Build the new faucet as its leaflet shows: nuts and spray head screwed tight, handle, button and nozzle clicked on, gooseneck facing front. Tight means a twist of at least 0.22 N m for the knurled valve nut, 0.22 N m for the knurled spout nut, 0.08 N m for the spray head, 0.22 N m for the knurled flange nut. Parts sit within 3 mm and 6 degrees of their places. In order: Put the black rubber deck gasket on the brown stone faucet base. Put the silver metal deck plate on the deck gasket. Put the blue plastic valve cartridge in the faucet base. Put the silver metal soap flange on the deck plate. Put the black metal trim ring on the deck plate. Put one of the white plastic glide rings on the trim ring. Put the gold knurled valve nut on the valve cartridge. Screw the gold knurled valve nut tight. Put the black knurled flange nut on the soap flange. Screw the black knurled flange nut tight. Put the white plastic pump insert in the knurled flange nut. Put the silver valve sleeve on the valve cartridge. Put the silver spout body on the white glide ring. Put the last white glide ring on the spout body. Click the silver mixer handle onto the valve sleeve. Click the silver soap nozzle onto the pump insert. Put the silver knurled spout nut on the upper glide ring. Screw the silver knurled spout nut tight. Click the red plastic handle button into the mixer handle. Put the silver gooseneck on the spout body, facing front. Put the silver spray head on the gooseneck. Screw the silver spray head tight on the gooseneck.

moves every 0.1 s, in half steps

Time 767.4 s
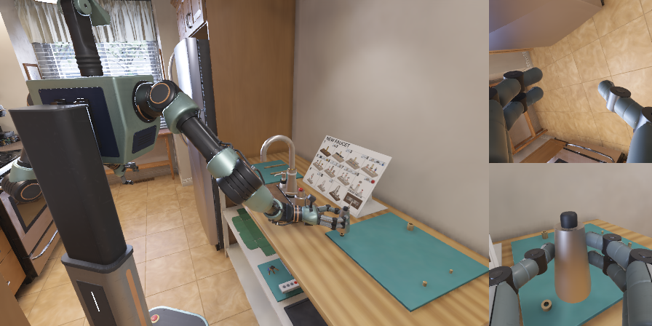C521 R585623433599504489489500401029t500477645i512522646m488525646e496564393 L337628553515574566489567427060t500539645i512462646m488462646e296585443

R424468542500508500500
R421474545500508500500
R424478547501508497500
R425478548501508497500
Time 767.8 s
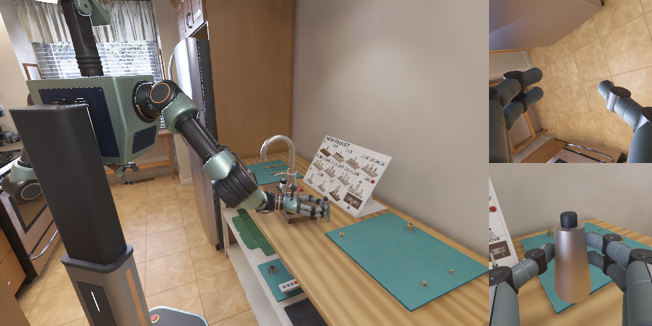C521 R568617443598504483483500401029t500477645i512522646m488525646e492568392 L337628553515574566489567427060t500539645i512462646m488462646e296585443

R425476548500510500500
R425476548500508500500
R425478548500508500500
R424478547500508500500
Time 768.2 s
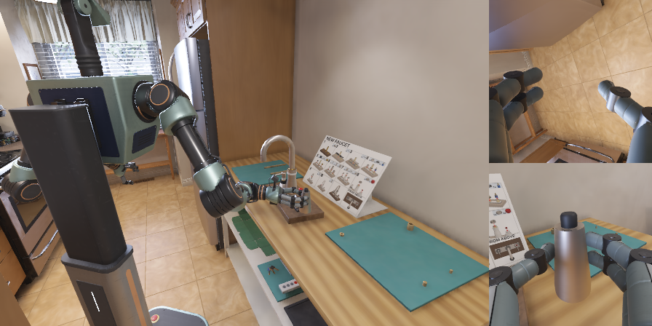C521 R553613453597505477477500403029t500477645i512522646m488525646e481578396 L337628553515574566489567427060t500539645i512462646m488462646e296585443

R422478547502508499500
R420480548502508499500
R424484551500508500500
R431486552500508500500
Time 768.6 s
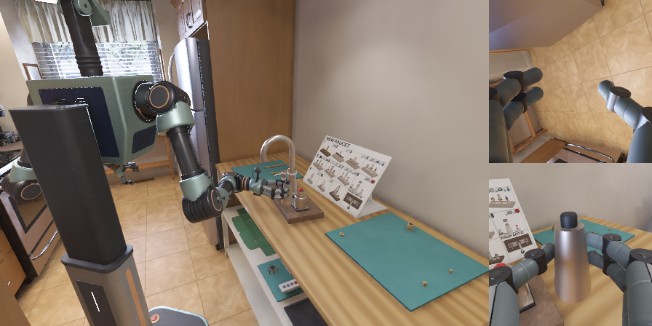C521 R536609464595505471471500404029t500477645i512522646m488525646e465589405 L337628553515574566489567427060t500539645i512462646m488462646e296585443

R441486561499510498500
R447488572499512498500
R456492581500514500500
R463494584500514500500
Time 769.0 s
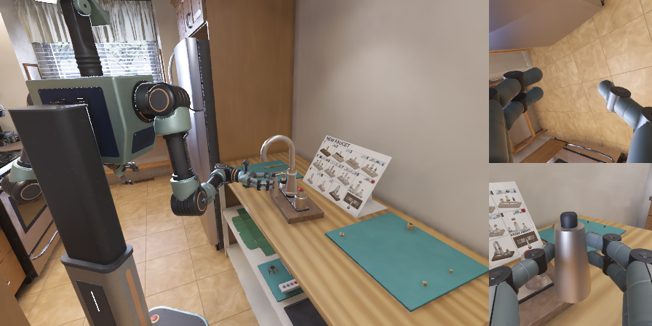C521 R526607476593505464464500407029t500477645i512522646m488525646e451595424 L337628553515574566489567427060t500539645i512462646m488462646e296585443

R470494586500514500500
R472494585502514499500
R477492575502512499500
R482492561500508500500
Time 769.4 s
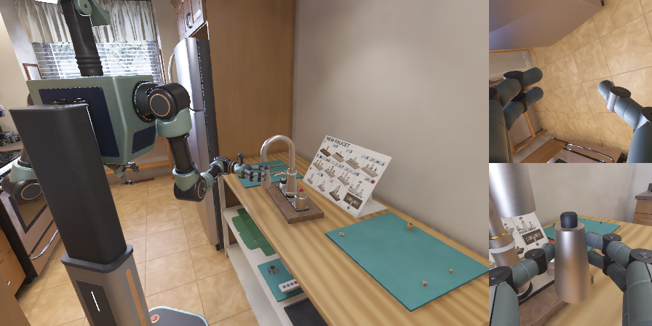C521 R519606496588504453453501412029t500477645i512522646m488525646e448594447 L337629554515574565489567427060t500539645i512462646m488462646e296585443

R486494545501504502500
R491496530501504502500
R495498515
hold
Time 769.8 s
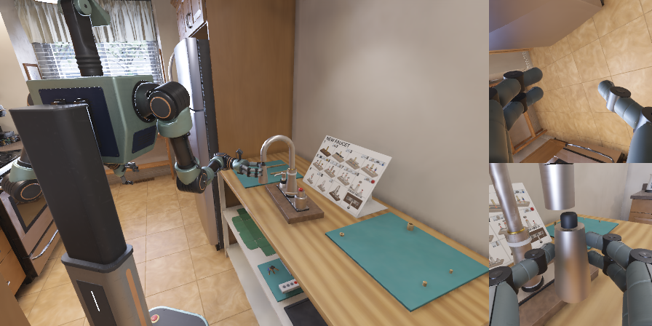C521 R517605503587505451451500413029t500477645i512522646m488525646e447592456 L337628554515574565489567427060t500539645i512462646m488462646e295585443

hold
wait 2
R501498497
R502498495
hold
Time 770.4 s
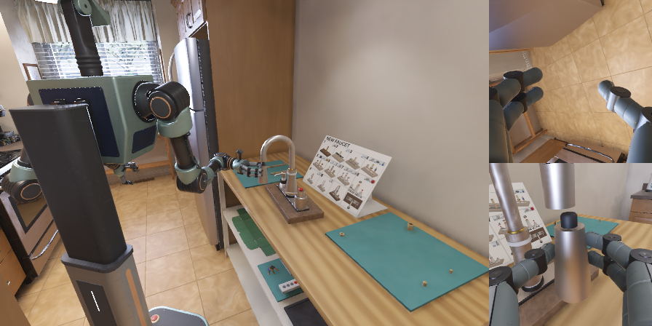C521 R517605503587505451451500413029t500477645i512522646m488525646e447592456 L337628554515574565489567427060t500539645i512462646m488462646e295585443

hold
hold
R502498499
R503496501
hold
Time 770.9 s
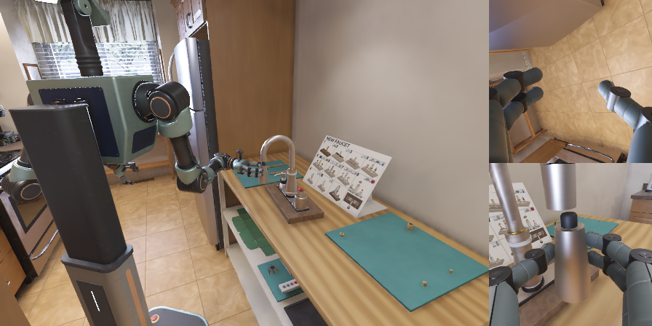C521 R517605504587505451451500413029t500477645i512522646m488525646e448592456 L337628554515574565489567427060t500539645i512462646m488462646e295585443

R501494502
R501494502
R502496504
hold
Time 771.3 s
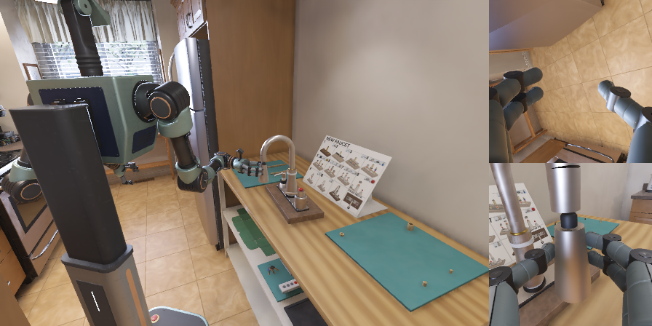C521 R518604505587505451451500413029t500477645i512522646m488525646e448592457 L337628554515574565489567427060t500539645i512462646m488462646e295585443

R502498499
hold
hold
R499498498
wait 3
R500496500
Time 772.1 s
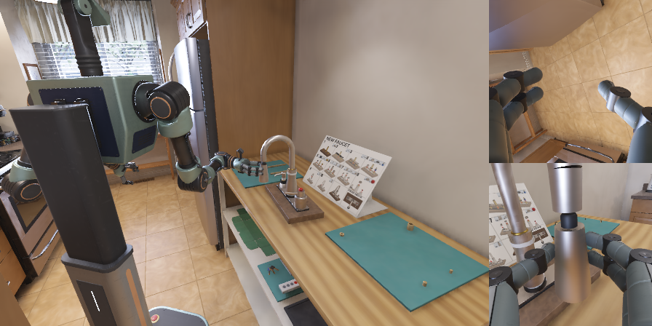C521 R518604505587505451451500413029t500477645i512522646m488525646e448592457 L337628554515574565489567427060t500539645i512462646m488462646e295585443

hold
R499494498
R498494496
R499492498
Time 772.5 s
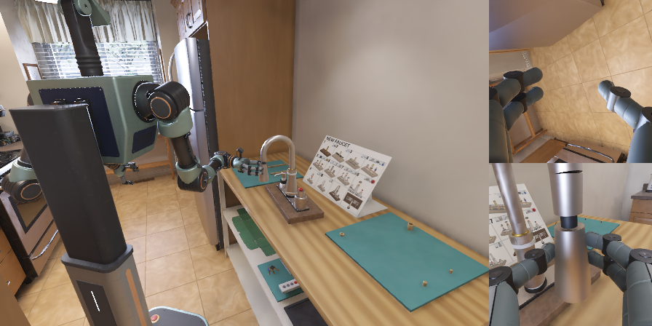C521 R518603505587505451451500413029t500477645i512522646m488525646e448592457 L337628554515574565489567427060t500539645i512462646m488462646e295585443

R499492498
R499492498
R499494498
R499492498
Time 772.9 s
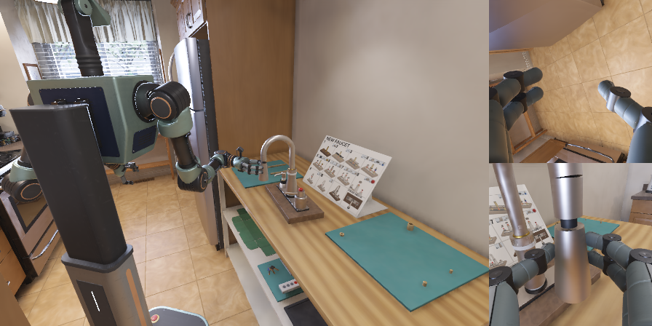C521 R518602505587505451451500413029t500477645i512522646m488524646e448592457 L337628554515574565489567427060t500539645i512462646m488462646e295585443

R498490496
R500492496
R501494497
R499498498
hold
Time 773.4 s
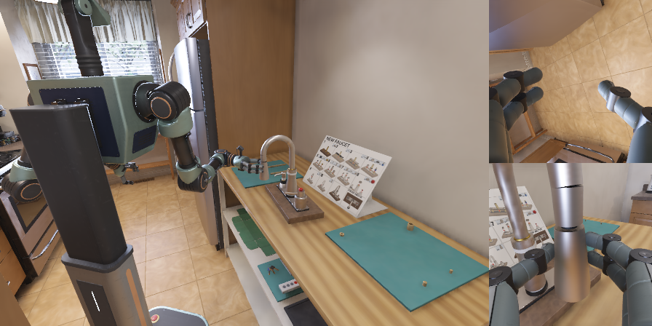C521 R518601505587505451451500413029t500477645i512522646m488524646e448592457 L337628554515574565489567427060t500539645i512462646m488462646e295585443

hold
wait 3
R497498497500490500500
R496498495500480500500
R497498493500472500500
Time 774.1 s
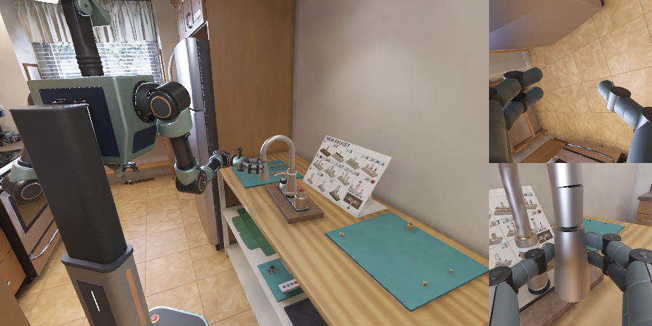C521 R518601505590505457457500410029t500477645i512521646m488524646e446593453 L337629554515574565489567427060t500539645i512462646m488462646e295585443

R496498491500466500500
R496498491500462500500
R496498491499462498500
R497498493499460498500
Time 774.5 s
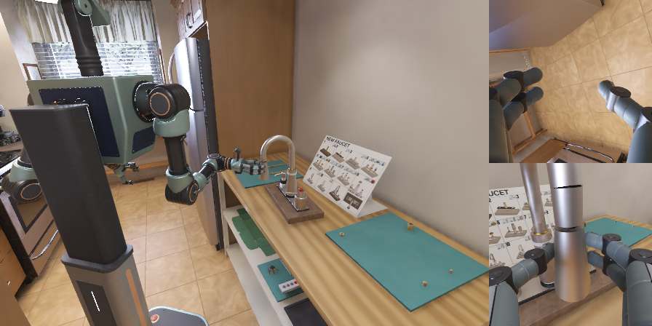C521 R518601504598505481481500402029t500477645i512521646m488524646e440595439 L337628554515574565489567427060t500539645i512462646m488462646e295585443

R497498493498462501500
R497498493498462501500
R497498493499462498500
R499498492499462498500
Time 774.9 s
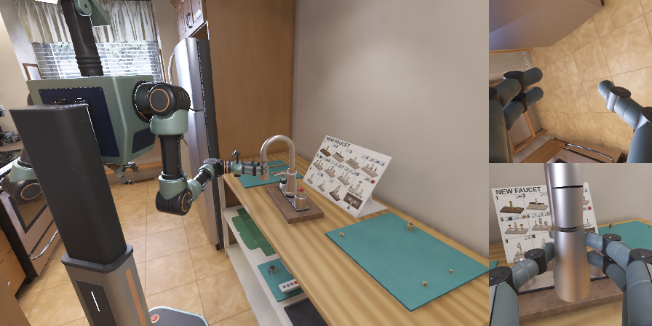C521 R518601504600505508508499400029t500477645i512521646m488524646e438595423 L337628554515574565489567427060t500539645i512462646m488462646e295585443

R499498492500462500500
R500498494500460500500
R501498493500462500500
R501498493500462500500
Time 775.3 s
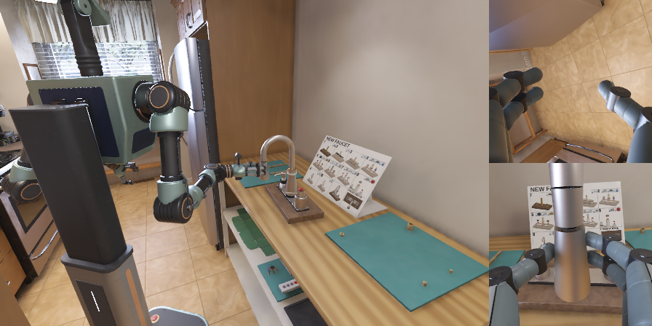C521 R518601504594505534534499406029t500477645i512521646m488524646e444592407 L337628554515574566489567427060t500539645i512462646m488462646e295585443

R501498493499462498500
R501498493499462498500i500484495
R504498494500462500500
R504498494500462500500
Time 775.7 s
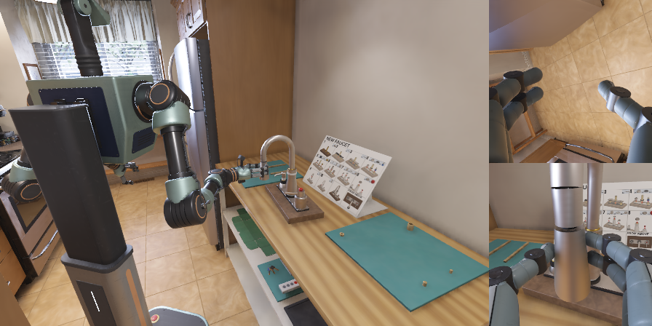C521 R518601503581504559559499419029t500477645i512521646m488524646e460583392 L337628554515574566489567427060t500539645i512462646m488462646e295585443

R502498495500464500500
R501498497498468501500
R501498497498476501500
R499500498500486500500
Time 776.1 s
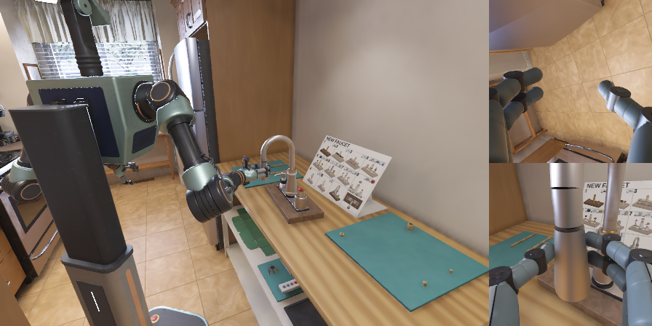C521 R518601503565505576576498435029t500477645i512521646m488524646e478571384 L337628553515574566489567427060t500539645i512462646m488462646e295585443

hold
hold
hold
hold
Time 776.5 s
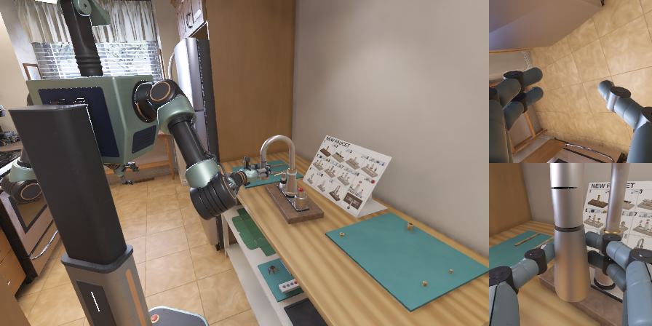C521 R518601503563505577577499437029t500477645i512521646m488524646e480570384 L337628553515574566489567427060t500539645i512462646m488462646e295585443

R499498498500492500500
R500498496500482500500
R502498495499472498500
R504498494499466498500
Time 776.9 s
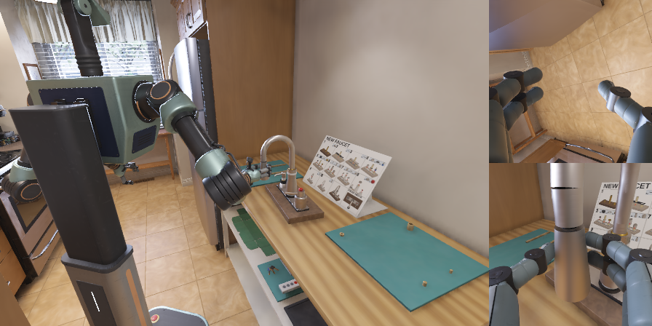C521 R518601503552505585586498448029t500477645i512521646m488524646e489562383 L337628554515574566489567427060t500539645i512462646m488462646e295585443

R503498497500464500500
R504496498500462500500
R504496498500464500500
R504496498499464498500
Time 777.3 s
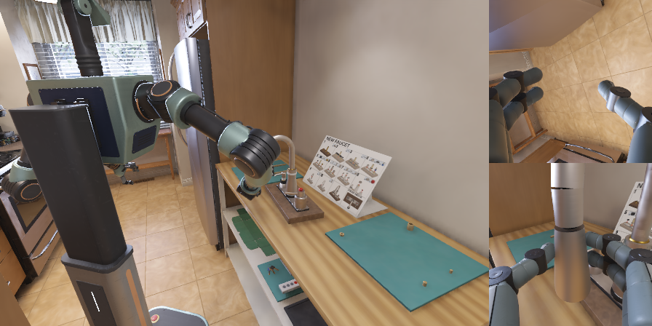C521 R519601503527505596596498473029t500477645i512521646m488524646e507544389 L337628553515574566489567427060t500539645i512462646m488462646e295585443

R504496500500464500500
R504498500498462501500
R503498501500464500500
R503496501500464500500
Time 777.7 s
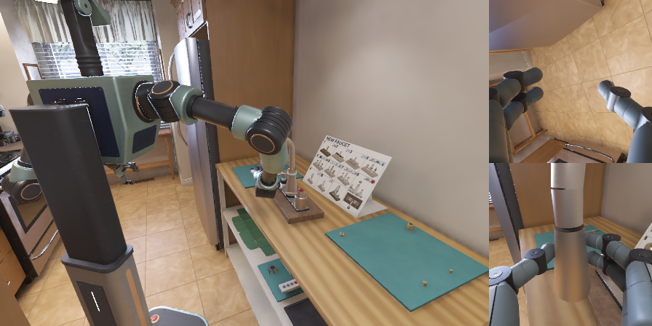C521 R519601503501506600600497500029t500477645i512521646m488524646e517533399 L337628554515574566489567427060t500539645i512462646m488462646e295585443

R504496500500464500500
R503496501499464498500
R502496499500464500500
R502496499500464500500
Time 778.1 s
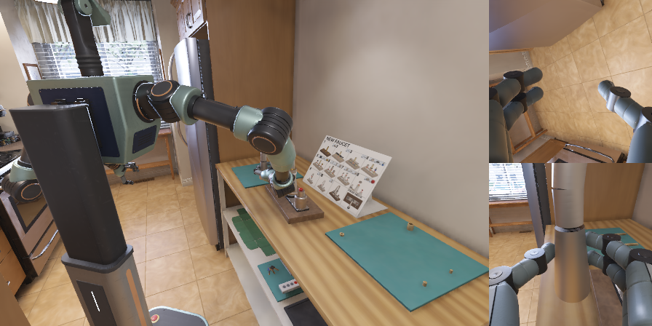C521 R520601503474506596596498526029t500477645i512521646m488524646e517533401 L337628554515574565489567427060t500539645i512462646m488462646e295585443

R502498499500464500500
R502498499499462498500
R503498501499462498500
R501498502499464498500
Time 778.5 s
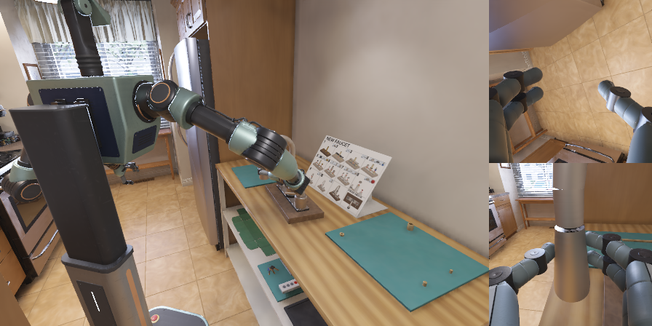C521 R520601503449506586586497551029t500477645i512521646m488524646e513546401 L337628553515574566489567427060t500539645i512462646m488462646e295585443

R501500502497464499500
R501500502497464499500
R499498503499468498500
R499498503499476498500
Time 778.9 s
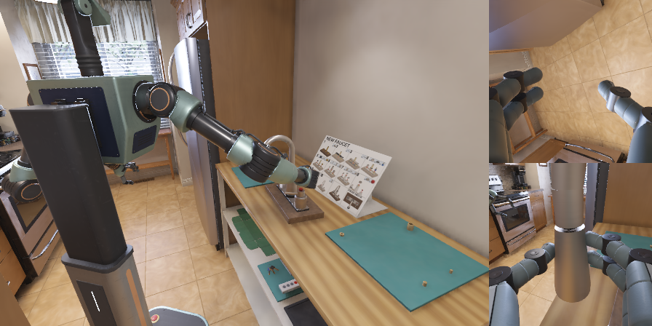C521 R520601503430507571571497570029t500477645i512521646m488524646e510558412 L337628554515574565489567427060t500539645i512462646m488462646e295585443

R498498501498486501500
hold
hold
R497498497
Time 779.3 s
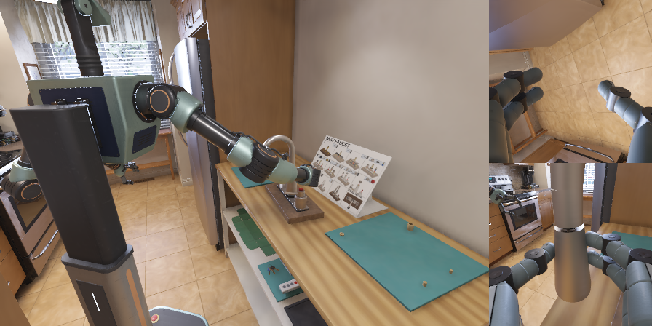C521 R520601503427508568569498573029t500477645i512521646m488524646e510561416 L337628554515574566489567427060t500539645i512462646m488462646e295585443

hold
hold
hold
R497500499
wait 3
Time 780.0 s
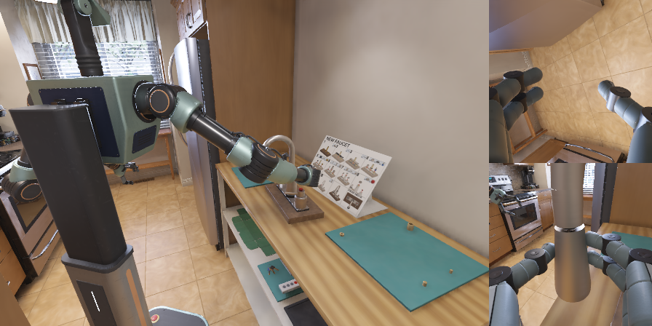C521 R520601504428507569569498573029t500477645i512522646m488524646e510561416 L337628554515574566489567427060t500539645i512462646m488462646e295585443

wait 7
Rt500512496i500492498m500491498
Rt500499500i500499500m500499500
Rt500498500i500501500m500501500
Rt500497500i500503500m500502500
Rt500497500i500504500m500503500
R497500497502500499500t500492500i500509500m500508500
Rt500490500i500511500m500511500
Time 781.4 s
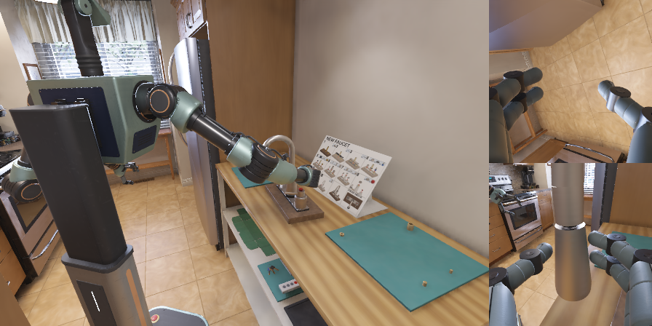C521 R520602503428507569569498573042t500470645i512528646m488530646e509561416 L337628554515574566489567427060t500539645i512462646m488462646e295585443

Rm500508500
Rm500504500
hold
R497496499500508500500
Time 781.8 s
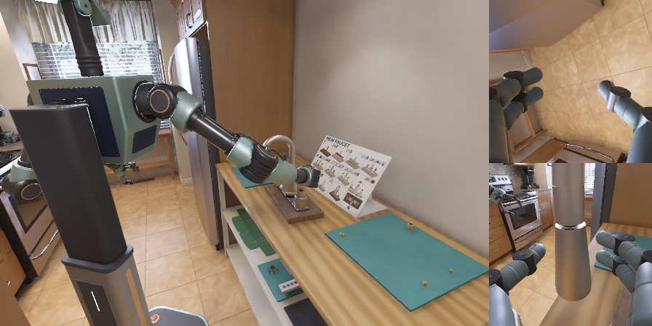C521 R520601503428507569569497572055t500464645i512535646m488536646e509561416 L337628554515574566489567427060t500539645i512462646m488462646e295585443

R497496497500520500500t500499500i500501500
R495494493502532499500
R492494492502540499500
R491496493502544499500
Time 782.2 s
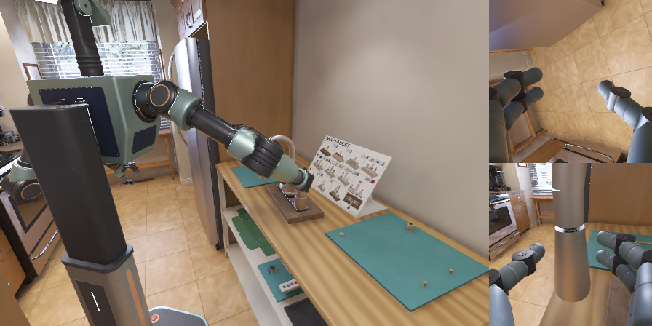C521 R520601503447507584584497554056t500463645i512536646m488536646e512551405 L337628553515574566489567427060t500539645i512462646m488462646e295585443

R492498497501544502500
R493498499501544502500
R493498499501544502500
R493500499500542500500
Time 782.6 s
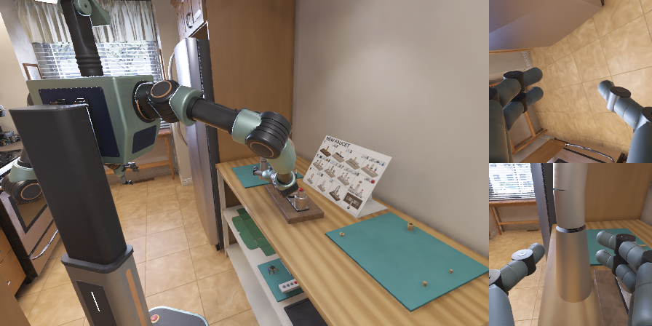C521 R519601503475506597597498525056t500463645i512536646m488536646e516536400 L337628553515574566489567427060t500539645i512462646m488462646e295585443

R493500499502544499500
R495498498502548499500
R495498498502552499500
R495498498502554499500
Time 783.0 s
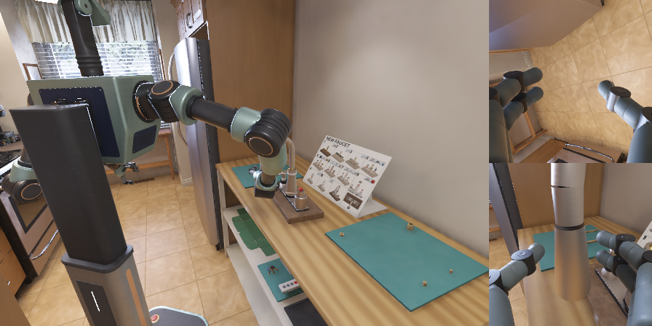C521 R519601503510506599600497491056t500463645i512536646m488536646e516534398 L337628554515574566489567427060t500539645i512462646m488462646e295585443

R493498499502554499500
R491496499500552500500
R490496502500552500500
R491498504500552500500
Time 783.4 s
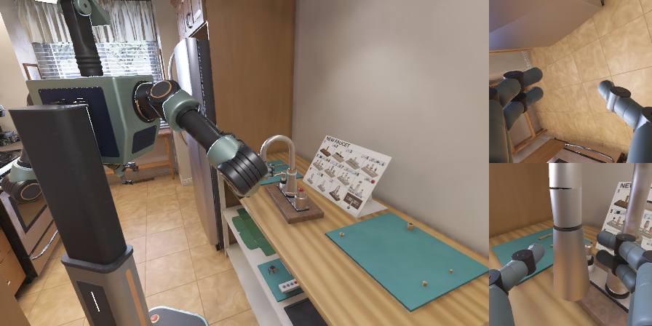C521 R518601503546505588589498454056t500463645i512536646m488536646e499553385 L337628553515574566489567427060t500539645i512462646m488462646e295585443

R491498504500552500500
R493498503500552500500
R493498505500552500500
R493500505500552500500
